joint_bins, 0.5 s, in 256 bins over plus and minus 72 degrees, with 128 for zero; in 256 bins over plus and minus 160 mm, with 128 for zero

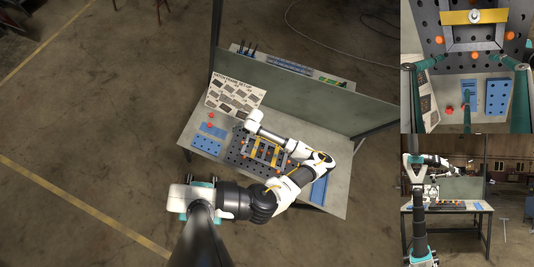R joints 58 59 -83 120 65 -81 -66, 465 -260 952, 0 0 -100, -62 79 0, 121, tips 0 -68 200, 58 33 200, -56 33 200. Torso joints 543. Base. Camera 29 -5 2041, 36 4 -93, 11 -99 -1

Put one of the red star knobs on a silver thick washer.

131 100 127 111 126 122 141 118 128 143 128 116 120 128 137 123 128 128 128 128 128
